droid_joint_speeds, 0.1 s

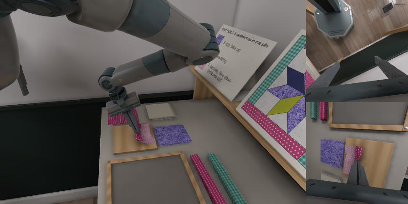R joints 62 38 -110 113 -135 85 -111, 455 -266 47, 11 -32 -94, -30 89 -34, 2. L joints 25 43 -34 127 55 -114 54, 443 277 193, 0 0 -100, 0 100 0, 128. Torso joints 863. Base. Camera -222 -438 598, 85 13 -51, 15 -99 1

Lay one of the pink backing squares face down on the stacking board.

[-0.06, -0.13, 0.00, -0.04, -0.02, 0.05, 0.09, 1.00, 0.00, 0.00, 0.00, 0.00, 0.00, 0.00, 0.00, 0.00, 0.000, 0.000, 0.000, 0.00]
